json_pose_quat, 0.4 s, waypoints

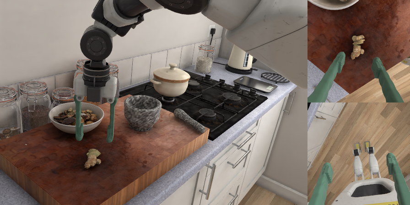R 355 20 461, 0 0 -100, 0 -100 0, 124. L 365 776 151, 0 0 -100, -8 -100 0, 64. Camera -335 744 571, 90 -15 -41, -12 -99 11
{"right": {"position": [0.355, 0.020, 0.461], "rotation": [0.002, -1.000, -0.001, 0.000], "gripper": 0.124}, "left": {"position": [0.365, 0.776, 0.151], "rotation": [0.002, 0.999, -0.040, -0.001], "gripper": 0.064}}

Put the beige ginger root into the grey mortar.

{"right": {"position": [0.355, 0.019, 0.461], "rotation": [0.002, -1.000, -0.001, 0.001]}, "left": {"position": [0.362, 0.780, 0.072], "rotation": [-0.001, 0.999, -0.040, 0.001]}}
